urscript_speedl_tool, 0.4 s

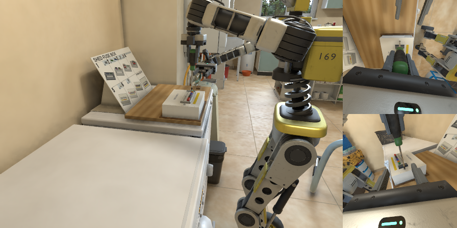R 151 279 1190, -44 14 -89, -90 0 44, 60. L 102 194 1112, 0 100 0, 89 0 -46, 29. Base. Camera 1277, 0 39 92, 100 1 0

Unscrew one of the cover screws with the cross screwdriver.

speedl(in_tool([0.000, 0.000, 0.000, 0.00, 0.00, 0.00]), a=5) # right
rq_move(117) # right
speedl(in_tool([-0.001, -0.001, 0.000, 0.00, 0.00, -1.98]), a=5) # left
rq_move(211) # left
set_base([0.000, 0.000, 0.000])
